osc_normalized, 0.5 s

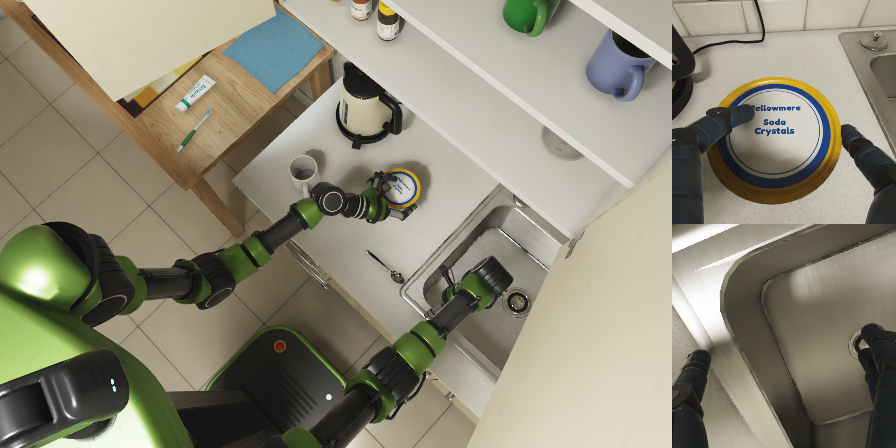R 600 -223 32, 7 5 -100, 97 -25 6, 126, tips 0 -75 146, 12 74 147, -12 74 147. L 706 69 112, 81 -7 -58, -14 -99 -8, 90, tips 0 55 145, 12 -33 146, -12 -70 143. Camera 289 -221 1489, 16 24 -96, 70 -71 -6

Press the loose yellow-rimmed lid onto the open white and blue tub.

[-0.006, 0.001, 0.003, 0.000, 0.000, 0.000, -1.00, 0.000, 0.000, 0.000, 0.000, 0.000, 0.000, 0.000, 0.000, 0.000, -0.005, -0.002, 0.014, 0.000, 0.000, 0.000, -0.20, 0.000, 0.078, 0.012, 0.000, -0.018, 0.007, 0.000, -0.107, 0.011]
